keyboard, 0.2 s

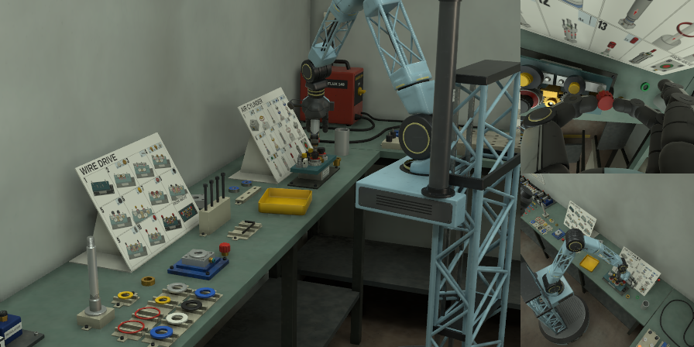R 200 689 2766, 2 97 23, 12 -23 96, 23, tips 0 -27 158, 30 94 177, 0 19 159, -30 94 176. Base. Camera 809, 0 28 96, 100 1 0

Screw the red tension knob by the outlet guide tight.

> d1 e17 x15
